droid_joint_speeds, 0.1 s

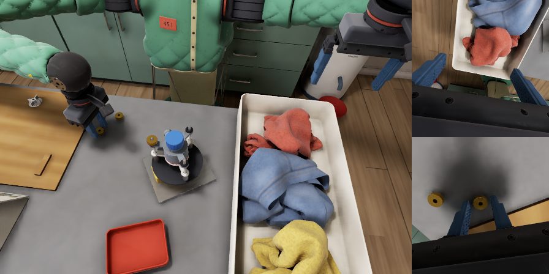R joints 104 52 -96 128 99 -88 -1, 592 -167 866, 0 0 -100, 97 -23 0, 34. L joints 118 69 -83 113 114 -115 50, 593 414 1132, 0 0 -100, 0 -100 0, 110. Torso joints 455. Base. Camera 1002 172 1470, -57 -4 -82, -11 99 3

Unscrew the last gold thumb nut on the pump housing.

[0.14, -0.06, 0.07, -0.07, 0.18, -0.09, 1.13, 0.64, 0.00, 0.00, 0.00, 0.00, 0.00, 0.00, 0.00, 0.00, -0.001, 0.000, 0.000, 0.00]
